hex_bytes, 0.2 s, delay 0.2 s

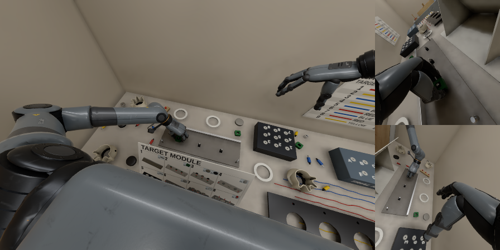R 377 310 305, 0 100 0, -80 0 61, 96, tips 17 -13 122, 29 106 123, 6 107 125, -18 107 121. L -52 650 327, 0 100 0, -96 0 28, 29, tips 17 -24 123, 26 -69 124, 6 -69 124, -13 -42 56. Base. Head 17 57. Camera 692, 0 84 54, 100 0 0

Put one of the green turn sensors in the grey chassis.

8008008008008008000008008008008008008008008008008008008008037F4820800800800DB0800800800800800800800800800800800800800800800800800
